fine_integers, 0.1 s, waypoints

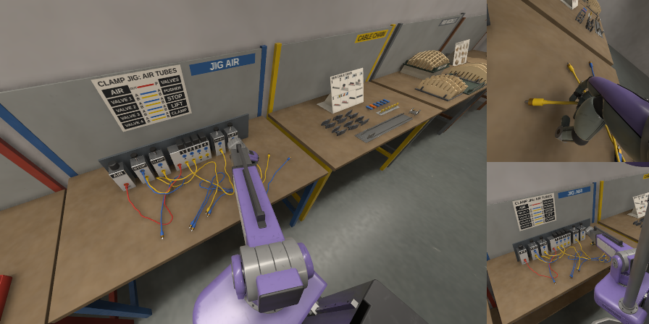R 551 -402 27, 9 4 -99, -36 -93 -7, 14, tips 17 26 104, 17 74 107, 7 36 87, -9 31 78, -18 32 71. Base. Camera 16 117 838, 51 -45 -73, -66 -75 0
55146,-40204,2749,-30307,5644,-1303,1398,1693,2586,10392,1660,7389,10714,663,3577,8694,-860,3134,7816,-1848,3200,7068,0,0,0

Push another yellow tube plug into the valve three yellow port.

53534,-39652,5464,-30267,5670,-1287,1219,1702,2570,10444,1659,6990,10612,665,3574,8656,-866,3141,7749,-1838,3262,7075,-2,-31,2
